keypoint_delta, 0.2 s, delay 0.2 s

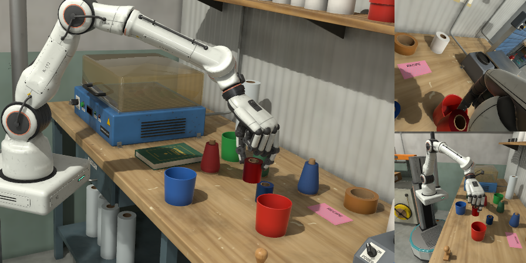R 204 530 1374, -2 100 1, 85 2 -52, 28, tips 21 32 176, 21 99 178, 9 64 89, -14 61 79, -31 60 72. Camera 715, 2 31 95, 100 -8 0

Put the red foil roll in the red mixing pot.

R556513448519501490492499505t502526494i504476493m500500501r500500500l501499500
